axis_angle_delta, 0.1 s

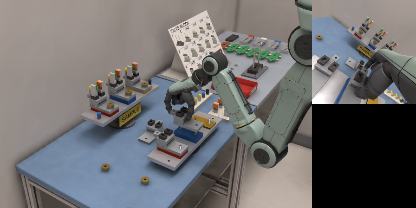R 496 -138 1002, 0 0 -100, 97 -25 0, 42, tips 19 14 149, 20 96 150, 8 54 76, -13 51 67. Base. Camera 152 1074 1763, 29 -82 -50, -94 -34 0

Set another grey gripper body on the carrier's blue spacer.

position: 0.1 0.0 -0.2; rotation: 0.00 0.01 -1.00 0.5; gripper: 2.7; thumb: 0.3 2.7 -0.4; index: 0.3 -2.7 -0.5; middle: 0.0 0.0 0.0; ring: 0.0 0.0 0.0
base: 0.0 0.0 0.0
